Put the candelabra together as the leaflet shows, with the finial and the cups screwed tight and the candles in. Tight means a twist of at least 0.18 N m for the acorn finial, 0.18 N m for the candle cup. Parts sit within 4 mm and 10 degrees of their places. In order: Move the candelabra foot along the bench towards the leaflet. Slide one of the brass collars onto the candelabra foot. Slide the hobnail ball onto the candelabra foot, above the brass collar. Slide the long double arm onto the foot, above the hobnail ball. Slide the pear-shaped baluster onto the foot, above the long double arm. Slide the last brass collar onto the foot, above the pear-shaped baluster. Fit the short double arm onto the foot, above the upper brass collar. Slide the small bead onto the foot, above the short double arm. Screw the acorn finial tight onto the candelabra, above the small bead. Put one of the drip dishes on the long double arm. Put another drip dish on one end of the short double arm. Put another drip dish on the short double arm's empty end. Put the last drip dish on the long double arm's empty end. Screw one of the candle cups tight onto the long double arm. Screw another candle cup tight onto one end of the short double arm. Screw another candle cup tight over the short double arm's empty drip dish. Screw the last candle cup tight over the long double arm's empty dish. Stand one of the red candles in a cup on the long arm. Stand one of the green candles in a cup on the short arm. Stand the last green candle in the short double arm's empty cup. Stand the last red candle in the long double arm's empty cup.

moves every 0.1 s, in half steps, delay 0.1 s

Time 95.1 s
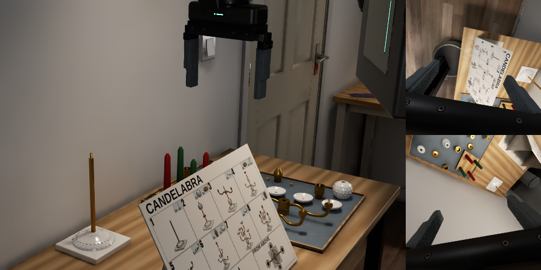C517 R523545680468587462532472409110e608487690 L507551469500600500417500555110e538468417

R464572435483456535500e481636529
R450564413485450539500e462632523
R437556391487446542500e441630508
R430544373489444545500e421620500
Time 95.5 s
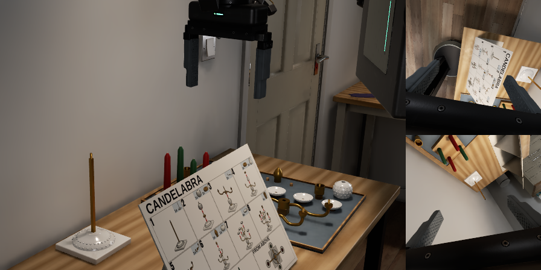C517 R517559668463572442564475427110e605513696 L507551469500600500417500555110e538468417

R423534354492440546500e399604485
R421528344497440545500e381588473
R422530338500444540500e365570462
R427538335506448534500e359554450
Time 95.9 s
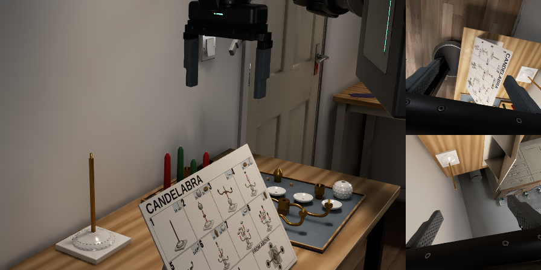C517 R502567641470558424592496461110e586535694 L507551469500600499417500555110e538468417

R431550335515454526500e355534437
R441562342522458519500e360516427
R452570355530462516500e363496420
R461570372536464515500e373480414
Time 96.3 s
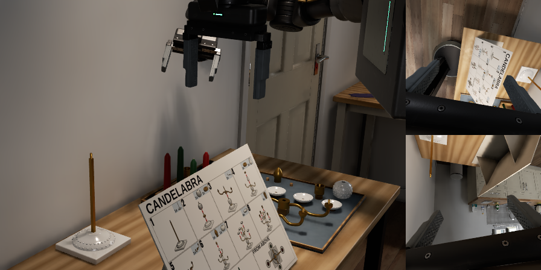C517 R488577608486560421598517495110e557542682 L507551469500600499417501555110e538468418

R466568391543466517500e383464410
R470564407548466518500e393454403
R469554427550466522500e406444402
R468544444553466525500e417436399
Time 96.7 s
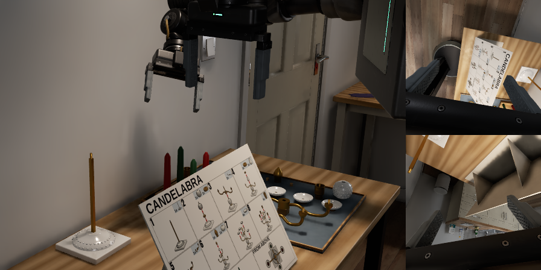C517 R481590584496578438593525526110e533536664 L507551469500600499417501555110e538468418

R464534464555468528500e429430401
R459524482553470530500e444430405
R453514498553474530500e454432408
R450504512552476528500e464432409
